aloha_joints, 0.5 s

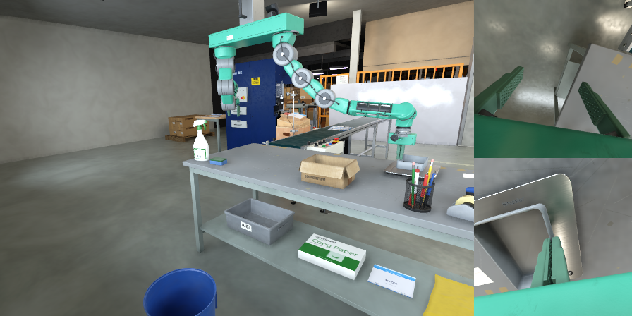R joints 72 37 -2 48 149 101 76, 182 -799 744, 0 0 -100, -1 100 0, 2. L joints 39 -24 59 81 113 156 74, 321 494 934, 0 0 -100, 0 -100 0, 104. Torso joints 321. Base. Camera -1284 -1055 1102, 70 67 -24, 68 -73 -4
[0.677, -0.423, 1.035, 1.411, 1.966, 2.730, 1.289, 1.00, 1.259, 0.645, -0.027, 0.842, 2.600, 1.760, 1.329, 0.02, 0.321, 0.000, 0.000, 0.000]

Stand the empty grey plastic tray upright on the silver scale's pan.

[0.677, -0.423, 1.034, 1.411, 1.966, 2.730, 1.289, 1.00, 1.258, 0.677, -0.053, 0.790, 2.628, 1.696, 1.357, 0.22, 0.321, 0.000, 0.000, 0.000]
